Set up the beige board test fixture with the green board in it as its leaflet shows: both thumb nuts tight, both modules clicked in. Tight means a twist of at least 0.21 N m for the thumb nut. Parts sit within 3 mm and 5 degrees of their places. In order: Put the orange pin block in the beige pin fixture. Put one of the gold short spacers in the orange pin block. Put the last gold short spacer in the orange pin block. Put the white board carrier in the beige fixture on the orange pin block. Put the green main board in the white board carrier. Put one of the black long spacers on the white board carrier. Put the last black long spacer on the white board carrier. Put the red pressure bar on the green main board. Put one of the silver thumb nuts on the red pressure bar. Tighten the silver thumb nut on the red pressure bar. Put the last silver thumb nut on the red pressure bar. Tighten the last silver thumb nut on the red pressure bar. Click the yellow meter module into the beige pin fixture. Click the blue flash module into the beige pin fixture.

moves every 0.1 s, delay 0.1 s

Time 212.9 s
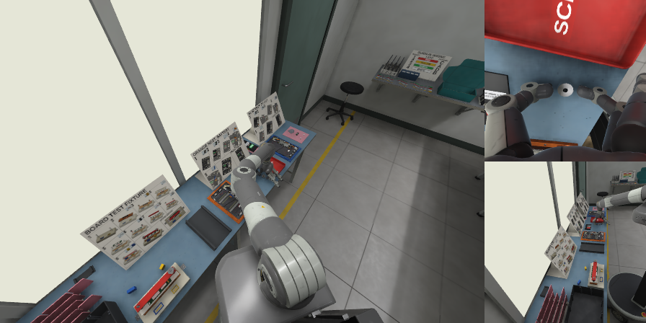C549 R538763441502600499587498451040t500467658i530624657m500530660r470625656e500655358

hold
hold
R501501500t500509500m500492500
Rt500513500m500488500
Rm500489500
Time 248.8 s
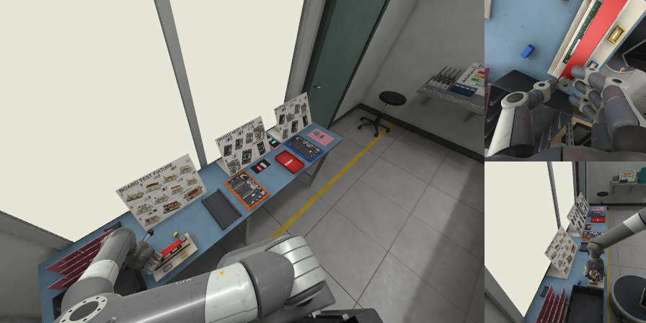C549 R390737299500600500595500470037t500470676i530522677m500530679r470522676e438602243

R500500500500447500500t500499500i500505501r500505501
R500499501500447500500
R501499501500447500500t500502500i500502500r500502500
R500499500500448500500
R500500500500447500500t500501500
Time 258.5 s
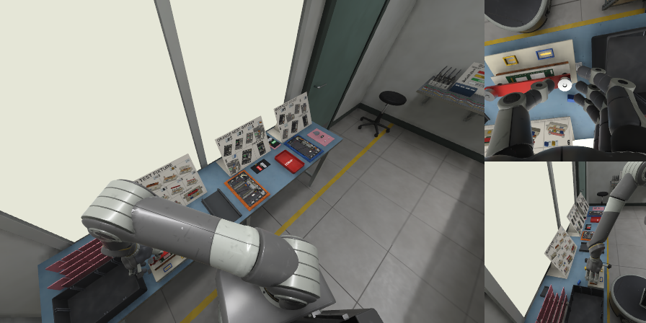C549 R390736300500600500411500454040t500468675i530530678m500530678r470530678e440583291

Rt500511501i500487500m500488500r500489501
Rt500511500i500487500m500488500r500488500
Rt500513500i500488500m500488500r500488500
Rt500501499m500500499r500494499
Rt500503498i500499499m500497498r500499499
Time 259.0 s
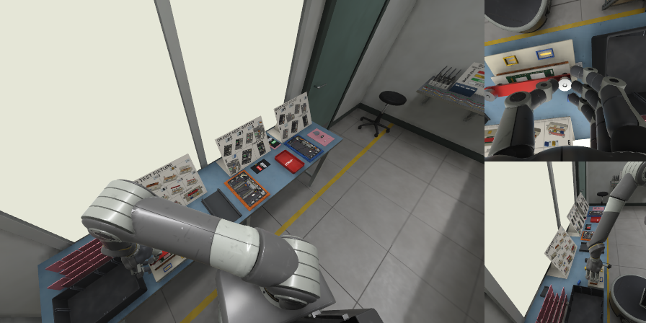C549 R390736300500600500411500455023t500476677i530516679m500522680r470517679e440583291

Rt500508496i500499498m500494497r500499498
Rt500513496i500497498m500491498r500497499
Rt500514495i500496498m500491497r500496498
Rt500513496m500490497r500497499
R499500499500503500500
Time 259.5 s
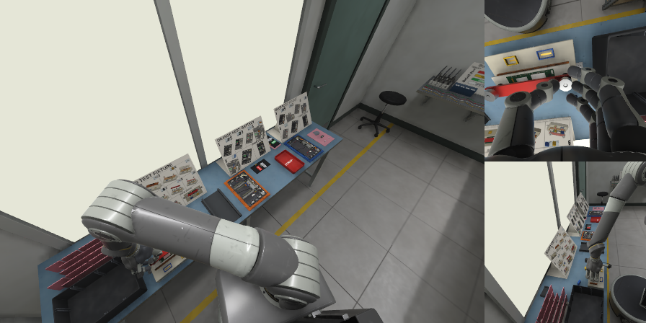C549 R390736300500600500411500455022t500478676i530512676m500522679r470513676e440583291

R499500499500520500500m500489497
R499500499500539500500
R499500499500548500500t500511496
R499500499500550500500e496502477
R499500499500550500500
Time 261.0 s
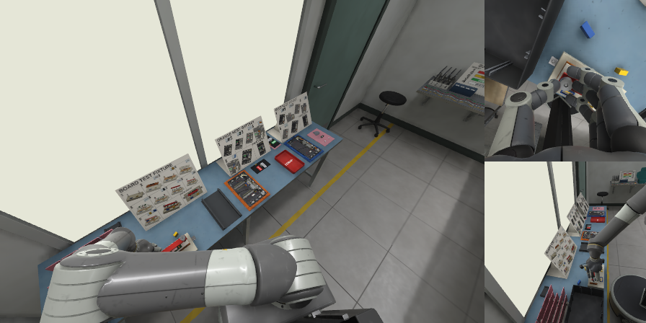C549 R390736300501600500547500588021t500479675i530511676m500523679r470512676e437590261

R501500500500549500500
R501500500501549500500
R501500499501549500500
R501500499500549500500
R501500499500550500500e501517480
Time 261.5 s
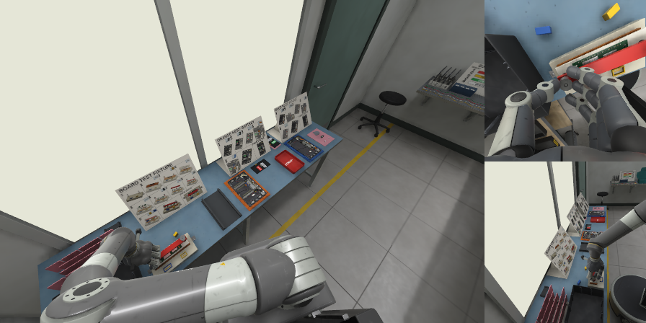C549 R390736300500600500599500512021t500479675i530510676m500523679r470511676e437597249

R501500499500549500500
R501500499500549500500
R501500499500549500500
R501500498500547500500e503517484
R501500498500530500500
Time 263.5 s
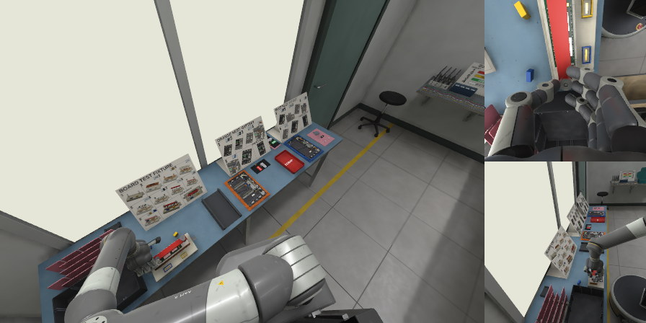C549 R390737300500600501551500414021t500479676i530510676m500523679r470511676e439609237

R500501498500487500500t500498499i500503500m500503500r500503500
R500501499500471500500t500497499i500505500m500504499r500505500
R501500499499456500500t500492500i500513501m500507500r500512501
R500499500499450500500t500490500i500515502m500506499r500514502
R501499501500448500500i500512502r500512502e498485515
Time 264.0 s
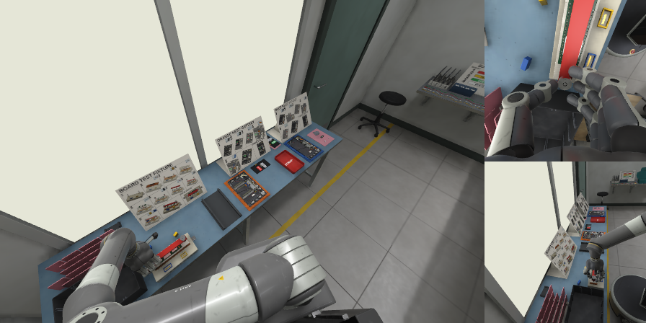C549 R390737300500600500582500443031t500473675i530516676m500527679r470517676e438604241

R501500500500447500500t500497500i500507501m500501499
R500500500500447500500
R500499501500447500500t500501500i500502500r500502500
R500499501500447500500
R500499500499447500500t500501500e499487520
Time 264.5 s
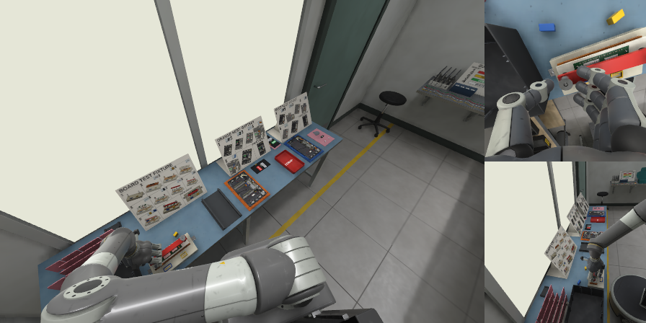C549 R390737300501600500591499541041t500467676i530529678m500530678r470529678e437595251

R500500500499447500500
R501500500500447500500
R500499500500448500500
R500499500499447500500
R500500500499447500500
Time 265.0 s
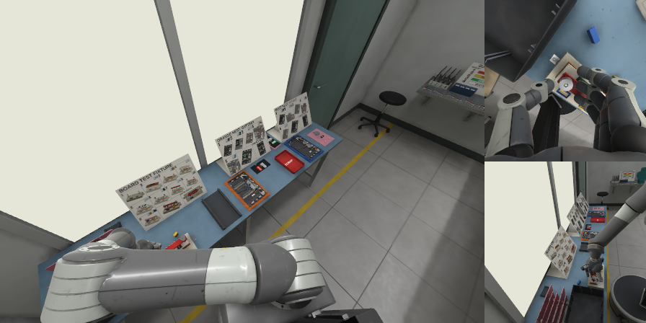C549 R390737300501600500512500599040t500467676i530530678m500530678r470530678e437589263

R501500501500448500500
R501499500500448500500
R500499500499447500500
R500500500499447500500
R500500501500448500500
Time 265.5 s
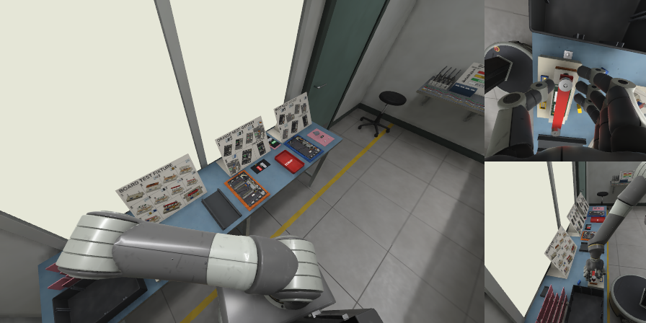C549 R390737300500600500420500560040t500467676i530530678m500530678r470530678e438584278

R501500500500448500500e503498518
R501500499500447500500
R500500500500450500500
R500500501500468500500
hold
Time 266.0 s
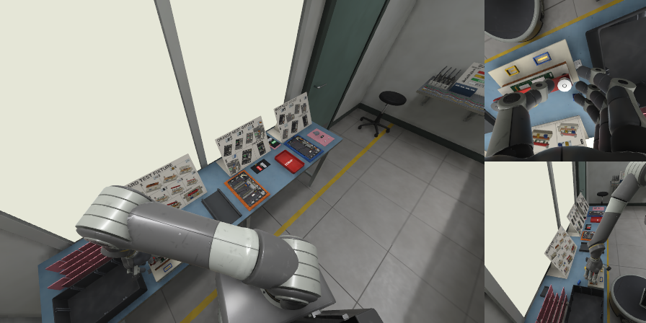C549 R390737300500600500407500463040t500467676i530530678m500530678r470530678e440583289

hold
Rt500503500i500498500m500497500r500497500
Rt500511500i500489500m500489500r500489500
Rt500511500m500488500r500489500
Rt500511500i500489500m500488500r500488500
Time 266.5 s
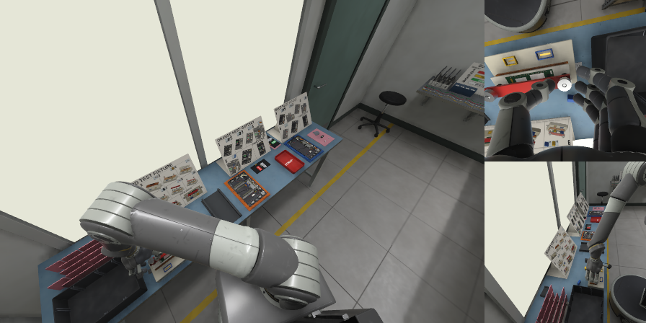C549 R390737299500600500411500455033t500471676i530526678m500527678r470527678e440583290

Rt500501500i500501500m500501500r500501500
Rt500504497i500501499m500499498r500501499
R500500500t500509495i500500498m500496497r500500498
Rt500511496i500497499m500494498r500497499
Ri500496499m500493498r500496499
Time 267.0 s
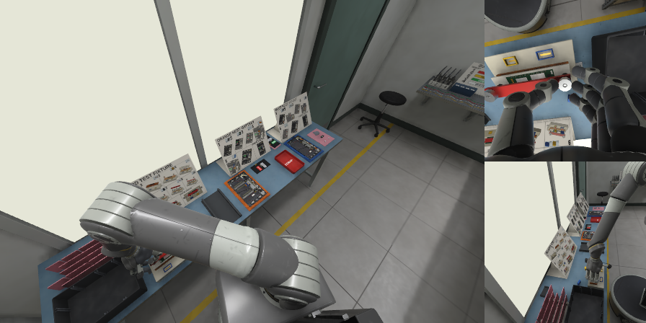C549 R390737300500600500411500455023t500476675i530520677m500522678r470519677e440583290

Rt500510497
R499499499500502500500m500492498
R499499499500519500500m500491498
R499499499500539500500t500510497i500499500r500499500
R499499499500548500500
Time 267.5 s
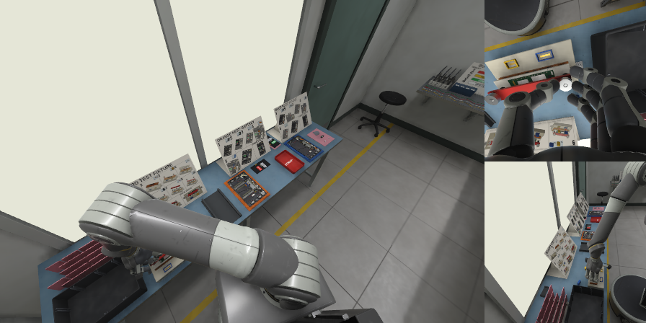C549 R390737300500600500406500467022t500478675i530516676m500522678r470516676e440583288

R499500500500550500500i500499500r500499500
R499500500500550500500i500499500m500490497r500499500e496503477
R499499500500550500500r500499500
R499500500500549500500i500499500
R499500500501549500500t500510497m500489497r500499500
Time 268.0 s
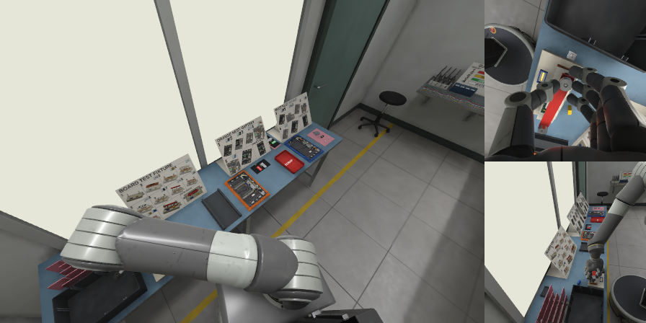C549 R390737300501600500418501558021t500478675i530515676m500523678r470515676e438584277

R500500500501549500500
R500500500500549500500
R500500500500549500500i500499500m500488496r500499500
R500500500501549500500
R501500500501549500500m500487496e499511474
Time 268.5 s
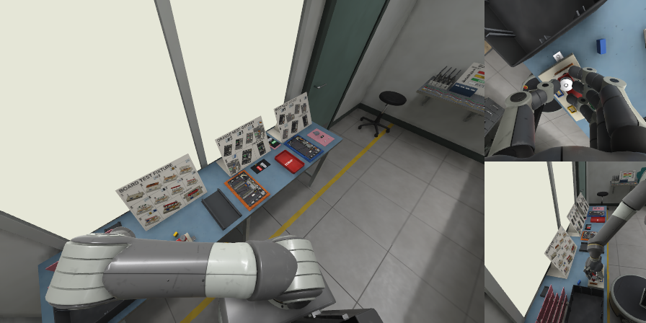C549 R390737300501600499501501600021t500479675i530514676m500523679r470514676e437588266

R501500500500549500500
R501500500500549500500
R501500500501549500500
R501501499501549500500
R501501499500549500500
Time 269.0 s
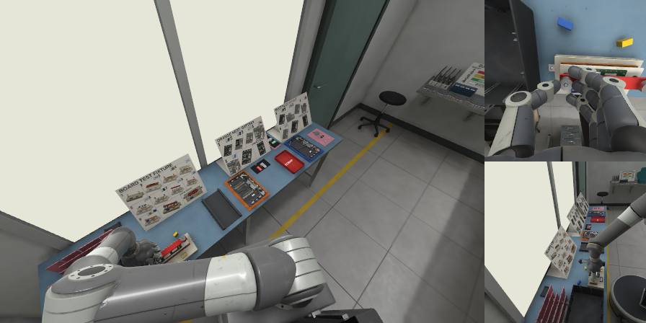C549 R390737300500600500583500556020t500479675i530513676m500523679r470513676e437594253

R501501499500549500500e501517479
R501501499500549499500
R501500499500549499500
R501501498500549500500
R501501498500549500500
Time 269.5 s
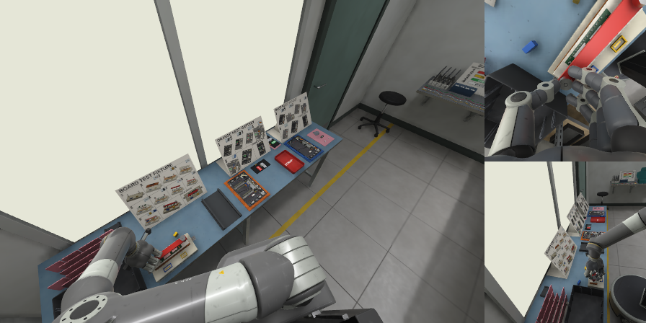C549 R390736300501600500593499464020t500480675i530513676m500522679r470513676e438603243

R501501498500547500500e503517485
R500501498500530500500t500507498m500489496r500501500
Rt500503499i500502501m500491497r500503501
Rt500501500i500503501
hold
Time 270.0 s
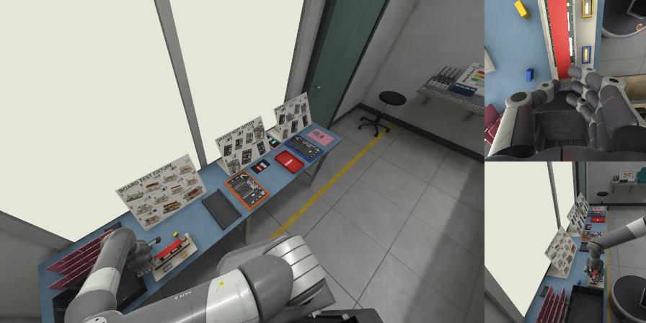C549 R390736300500600500552500415020t500479675i530514676m500522679r470514676e439609237

R500501498499500500500m500494498
R500501499499501500500t500501500i500499500m500498500
R500501499500502500500t500500499i500499500m500501501
R500501499500497500500t500499500i500501500m500503500r500502500
R500501499500488499500t500497500i500503500m500504500r500503500
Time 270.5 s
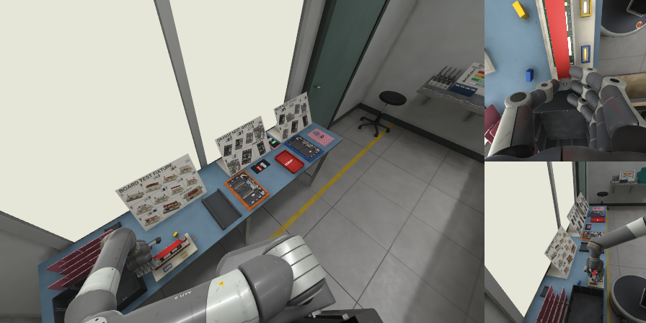C549 R390736300500600500550500413022t500477676i530515677m500522679r470516677e439609236

R500501500500472499500t500496500i500505500m500505500r500504500
R501501500499457500500t500491500i500511501m500507500r500511501
R501500500499450500500t500490500i500511501m500505499r500511501e497484514
R501499501500447500500t500495500i500509501
R500499500500446501500r500504500
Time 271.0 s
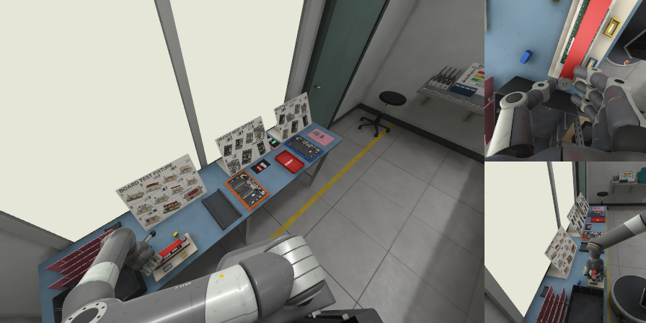C549 R390737299501600500591499458037t500469676i530525677m500529679r470526678e438604242

R500499500500447500500t500501500r500502500
R500500501500447500500
R500500500500448500500e499487519
R500499500500447500500
R501499500500447500500
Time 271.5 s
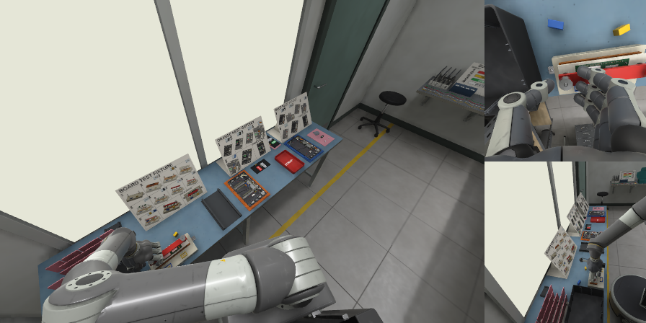C549 R390737299500600500582500557040t500468676i530529678m500530678r470530678e437594252

R500499500499447500500
R500500500499448500500
R500500501500448500500e501491521
R501499500500447500500
R501500500500447500500
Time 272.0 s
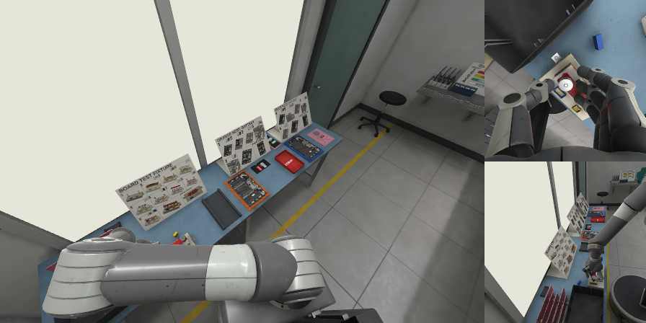C549 R390737300500600500493500600040t500468676i530529678m500530678r470530678e437587265

R500500501499448500500
R500500500499448500500
R500500500500448500500
R501499500500447500500
R500499500500447500500
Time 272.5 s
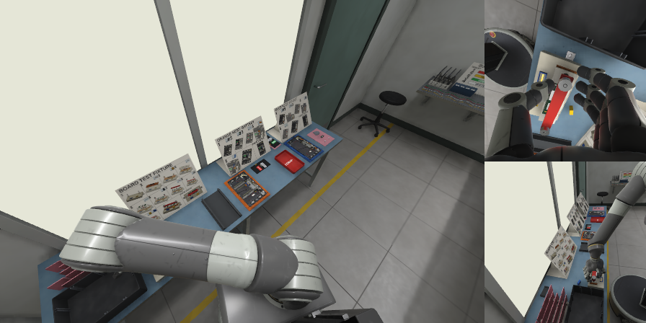C549 R390737299500600500410500545040t500468676i530529678m500530678r470530678e438584279

R500500501500448500500
R501500500500449500500e502500517
R501500500500466500500
R500500500500488500500
hold
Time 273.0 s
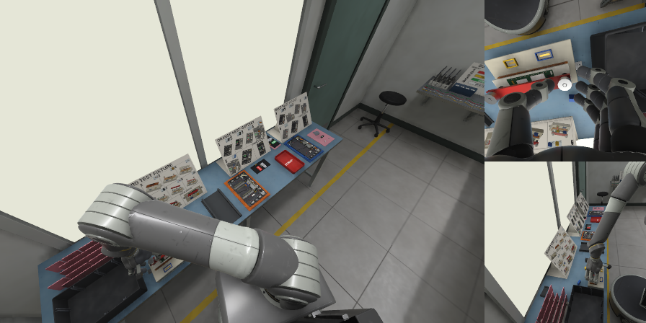C549 R390737300500600500410500456040t500468676i530529678m500530678r470530678e440583289

Rt500503500i500498500m500498500r500498500
Rt500511500i500490500m500489500r500490500
Rt500512500i500488500m500488500r500488500
Rt500512500i500488500m500488500r500488500
Rt500501499i500502500m500501500r500502500
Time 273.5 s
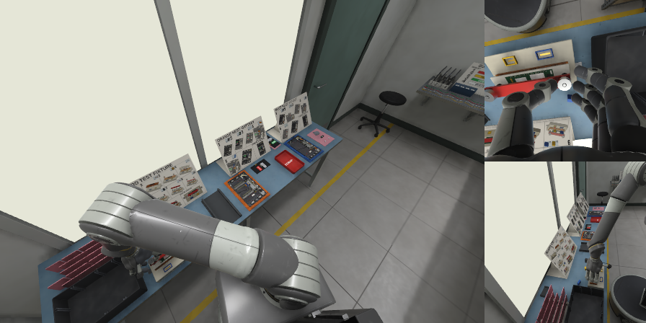C549 R390737300500600500411500455025t500475676i530522678m500522678r470522678e440583289

Rt500504497i500503499m500500498r500503499
Rt500509495i500501498m500497497r500501498
Rt500511496i500497499m500495498r500497499
Rt500511496i500496499m500494498r500496499
hold
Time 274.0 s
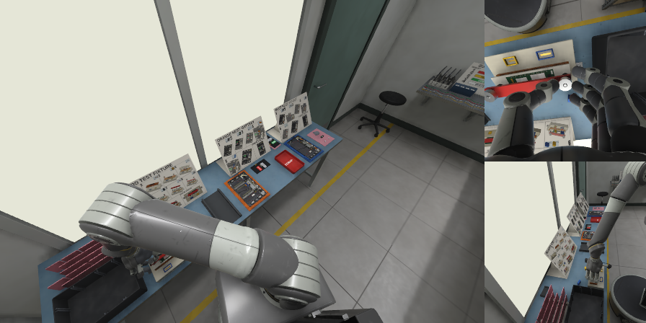C549 R390737300500600500411500455022t500477675i530519677m500522677r470520677e440583289

R499499499500501500500i500498500m500493499r500498500
R499499499500517500500t500510497i500498500
R499499499500536500500m500492498r500499500
R499499499500546500500t500510497r500498500
R499500499500548500500i500499500m500491497
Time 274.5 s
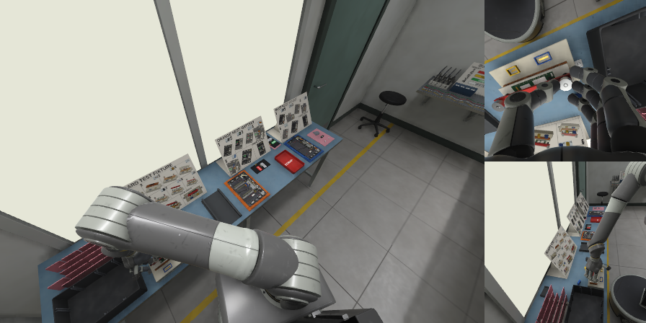C549 R390737300500600500402500481021t500478675i530516676m500523678r470517676e439583286

R499500499500548500500m500490497
R499500500500549500500t500510497i500499500
R499500500500549500500r500499500
R499500500500546500500i500499500
R499500500501530500500m500489497e498504482
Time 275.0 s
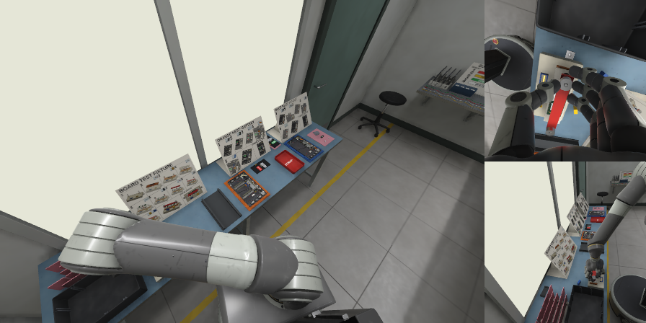C549 R390737300501600499427501568020t500479675i530515676m500523678r470515676e438584276

R499500500501512500500t500507498m500490497
Rt500503499i500502501m500492498r500503501
Rt500502500i500503501m500493498
hold
R500500500500509501500
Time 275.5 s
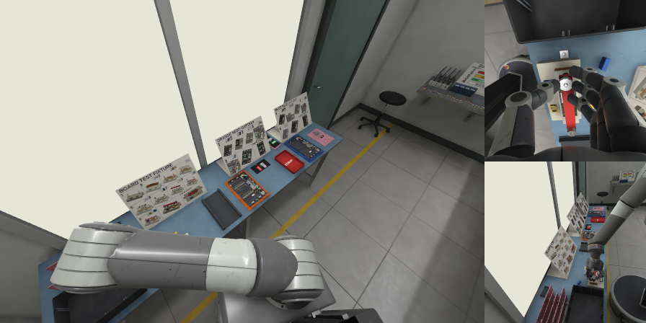C549 R390737300501600500449500586021t500478676i530516677m500523678r470516677e437586271

R500501500500522501500
R500501500500527500500
R500501500500528500500
R500501500500529500500
R501501500500529500500
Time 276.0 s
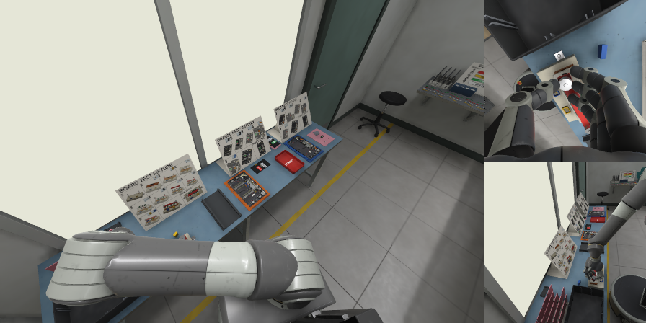C549 R390737300500600500484500599021t500478676i530517677m500522678r470517677e437587267

R501501499500529500500e499508482
R501501499500529499500
R501501499500528499500
R501501499500528500500
R501501499500529500500
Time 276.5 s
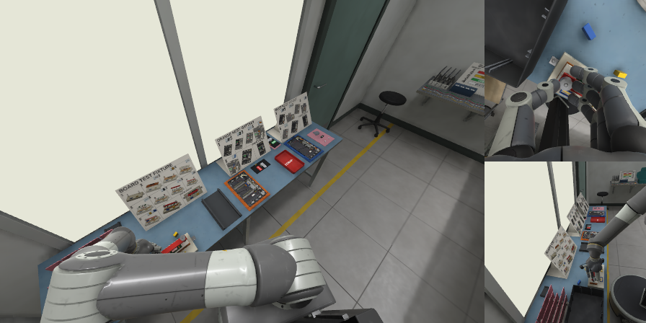C549 R389736300500600500539500592022t500478676i530517677m500523678r470517677e437590259

R501501499500529500500
R501501499500529500500t500503499m500493498
R501501499500529500500
R501501499500529499500
R501501499500528499500
